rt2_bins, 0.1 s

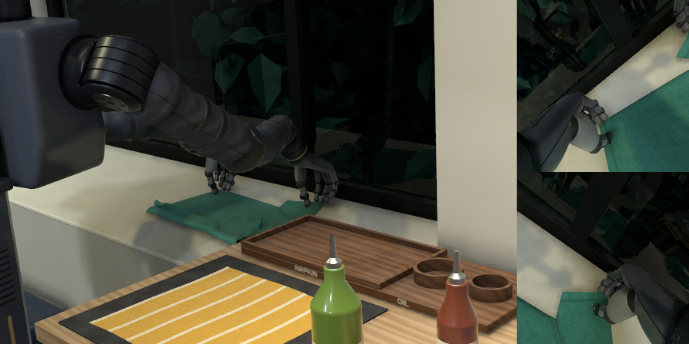R 734 -163 17, 0 0 -100, 97 -24 0, 22, tips 15 28 125, 21 65 125, 4 65 125, -12 66 122, -28 68 109. L 734 113 16, 1 0 -100, -97 24 -1, 22, tips 15 -28 124, 21 -65 125, 4 -65 125, -12 -66 121, -28 -68 109. Base. Camera -938 -1202 652, 78 56 -27, 56 -82 -7

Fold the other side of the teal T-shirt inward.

0 128 128 127 128 128 128 197 128 128 128 128 128 128 128 128 128 128 128 128 128 128 128 128 128 128 128 128 128 222 128 124 127 128 130 128 128 129 128 128 128 128 128 128 128 128 128 128
